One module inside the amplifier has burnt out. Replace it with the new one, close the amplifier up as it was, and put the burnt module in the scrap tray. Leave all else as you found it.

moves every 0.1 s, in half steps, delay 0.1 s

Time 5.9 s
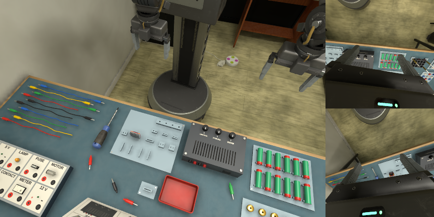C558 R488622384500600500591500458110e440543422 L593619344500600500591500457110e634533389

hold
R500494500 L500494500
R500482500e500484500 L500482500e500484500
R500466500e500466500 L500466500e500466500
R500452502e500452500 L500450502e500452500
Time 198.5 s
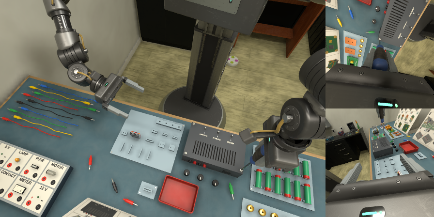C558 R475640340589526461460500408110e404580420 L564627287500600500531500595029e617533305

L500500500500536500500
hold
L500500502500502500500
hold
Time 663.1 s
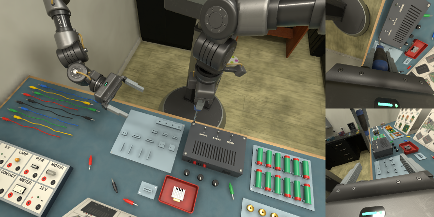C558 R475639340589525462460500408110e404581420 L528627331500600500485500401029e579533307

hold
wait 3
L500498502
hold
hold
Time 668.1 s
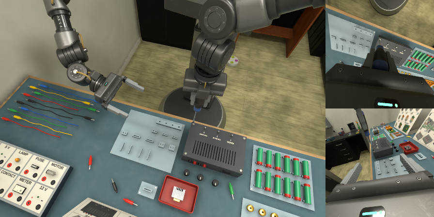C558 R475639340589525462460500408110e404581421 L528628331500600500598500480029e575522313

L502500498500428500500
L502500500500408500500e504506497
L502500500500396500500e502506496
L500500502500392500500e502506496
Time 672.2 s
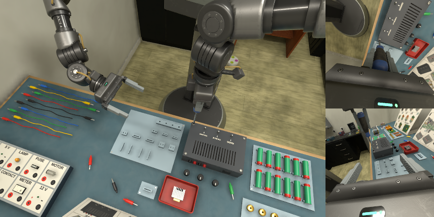C558 R475639340589525462460500408110e404581420 L528629331500600499478499403029e577534307

L502502502502606500500e502492502
L500502502502610500500e498490504
L500502502502610500500
L500502502502610500500
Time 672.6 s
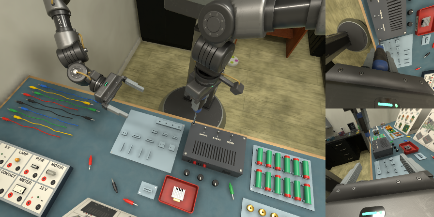C558 R475639340589525462460500408110e404581420 L528629331500600499422500438029e577532308

L500502502500608500500
L500502502500608500500e497492506
L500502502502608500500e497490506
L500502502502610500500e498490504
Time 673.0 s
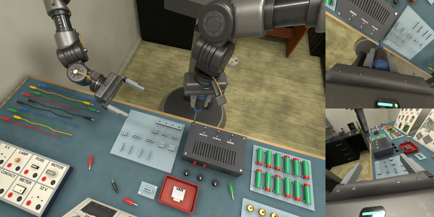C558 R475639340589525462461500408110e404581420 L528629331500600499400500507029e577531308

L500502502502608500500e498494502
L500502502502608500500e500494502
L500502502502608500500e502494504
L498502502502610500500e500494504
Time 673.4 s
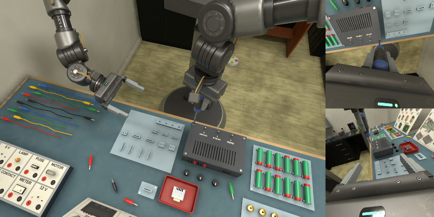C558 R475639340589525462460500408110e404581420 L528629331500600499431501572029e576528309

L498500502502610500500e500494502
L500500500502610500500e502494500
L500502502502608500500e504494502
L502502502502608500500e502494502
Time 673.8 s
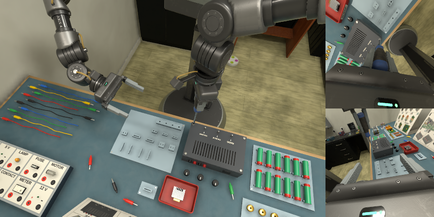C558 R475639340589525462460500408110e404580420 L528629331501600499498501600029e575527310

L500502502502610500500e500492502
L500502502502608500500e500492502
L500502502502608500500e500494504
L498500502502608500500e500494504
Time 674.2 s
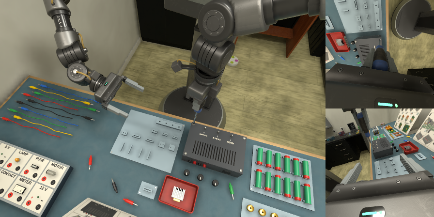C558 R475639340589525462460500408110e404581420 L528629331500600499559501581029e575525311

L498500502504608500500e500494502
L498500502504606500500e500494502
L500500502502588500500e502496502
L500500502502564500500e502498502
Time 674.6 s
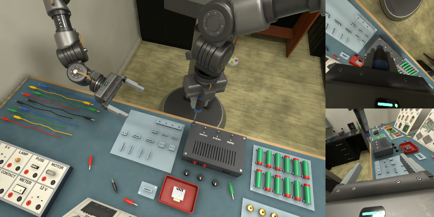C558 R475639340589525462460500408110e404580420 L528629331500600499599500511029e574523312

L500496502502536500500
L500490502
L500486502
L500488502502496500500
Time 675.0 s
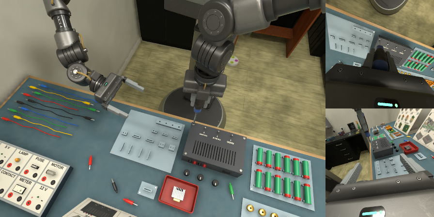C558 R475639339589525462460500408110e404581421 L528629331500600499598499481029e574522313

L500494500500480500500
L500496498500458500500
L500498498500428500500
L500500500500406500500e502506496
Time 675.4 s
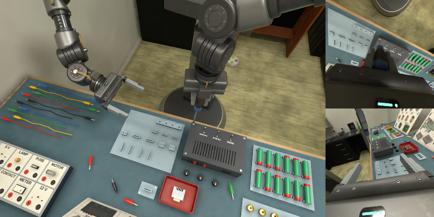C558 R475639340589525462460500408110e404581421 L528627331500600500600500494029e575522313

L500500500500394500500e502506496
L500500500500394500500e502506496
L500498500500394500500e505508495
L500498500500392500500e503508494
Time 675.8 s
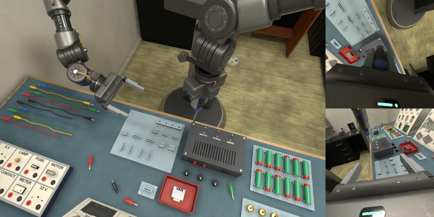C558 R475639340589525462460500408110e404581421 L528627331500600500581500558029e576523312

L500500500498392500500e503508494
L502500500498392500500e503508494
L502500500500392500500e504510497
L500498500500392500500e505508495
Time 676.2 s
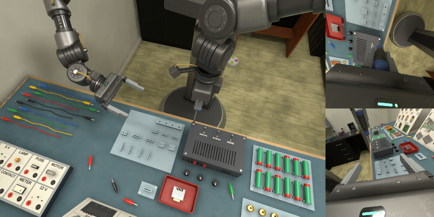C558 R475639340589525462460500408110e404581420 L528627331500600500521500598029e576525311

L500500500500392500500e502508496
L500500500500392500500e502508496
L500500500500392500500e502508496
L500500500500392500500e500508496
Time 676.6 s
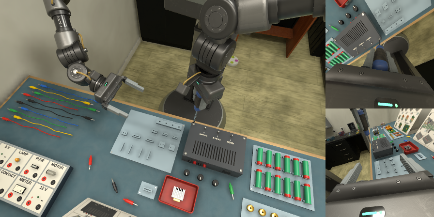C558 R475639340589525462460500408110e404581421 L528627331500600500458500591029e577527310

L500500500500390500500
L502500500500390500500
L502500500500392500500
L502500502500392500500e500506498
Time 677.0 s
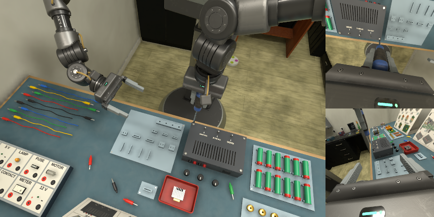C558 R475639340589525462460500408110e404581420 L528627331500600500405500530029e578529309

L500500502500392498500e498504500
L500498500500392498500e498504500
L500498500500392500500e500508496
L500500500500392500500e502508496
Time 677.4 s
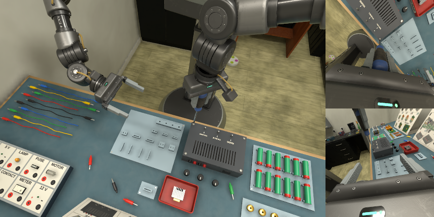C558 R475639340589525462460500408110e404581421 L528627331500600500409500458029e578530308

L502500500500392500500e500510496
L502500500500396500500e502508496
L500498500500412500500e500504498
L498500502500434500500
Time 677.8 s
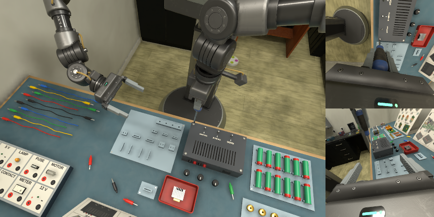C558 R475639339589525462460500408110e404580420 L528627331500600500461500408029e578531307

L498498502500464500500
L500498502500486500500
hold
hold
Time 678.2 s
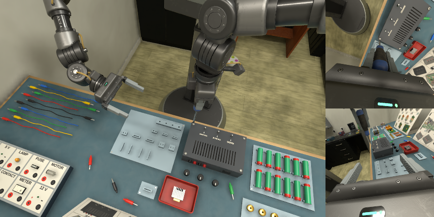C558 R475639340589525462460500408110e404581420 L528627331500600500491500400029e578532307

hold
L500504500
L502508500
L502512500
L502510500
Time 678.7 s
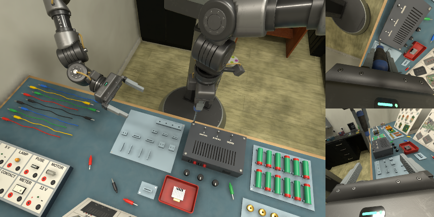C558 R475639340589525462460500408110e404581420 L528628331500600500491500400029e578533307

L500508500
L498508500500502500500
L498508500500520500500
L500508500500544500500
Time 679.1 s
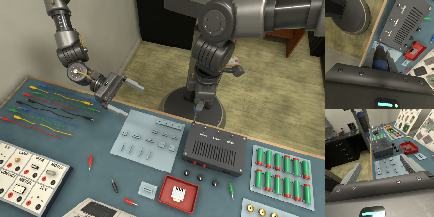C558 R475639340589525462460500408110e404581420 L528629331500600500489500401029e578533307

L500508500500572500500
L500508500502594500500e500496502
L500508500502606500500e500494502
L502506500502610500500e500494502
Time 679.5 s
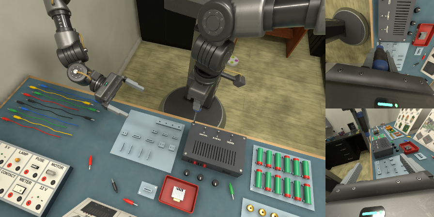C558 R475639340589525462461500408110e404581420 L528629331500600499450500413029e577533307

L502506502502610500500e500496502
L502504502502608500500e500496502
L502504502502610500500e498496502
L500504502502610500500e498496502
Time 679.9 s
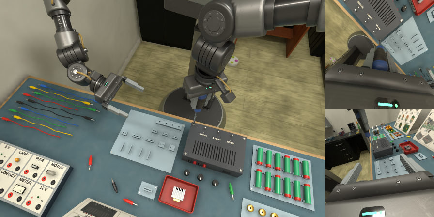C558 R475639340589525462460500408110e404581420 L528629331500600499405500470029e577531308

L500504500502610498500e498496504
L500504500502610498500e498496504
L500504500502610500500e500496502
L500502502500610500500e498494504
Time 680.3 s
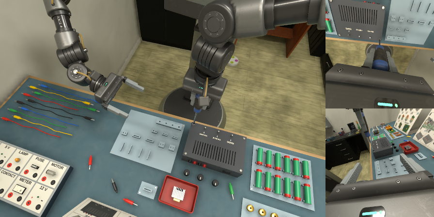C558 R475639340589525462460500408110e404581420 L528629330500600500414500551029e577529309

L500502502500608500500e496494503
L500502502500608500500e496494503
L500502502502608500500e498492504
L500502502502610500500e500492504
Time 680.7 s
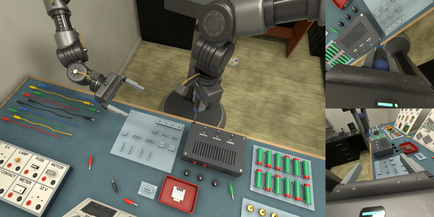C558 R475639340589525462460500408110e404580421 L528629331500600499470501595029e576528310

L500502502502610500500e500494504
L500502502502610500500e498494504
L500502500502608500500e500494502
L500502500502608500500e500494502
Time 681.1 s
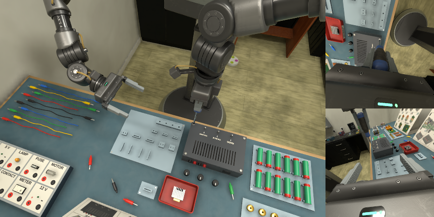C558 R475639340589525462460500408110e404581420 L528629331500600499543501590029e575526311

L500502500502608500500e498494504
L498502502502608500500e498494504
L498502502502608500500e497494506
L498502502502606500500e497494506
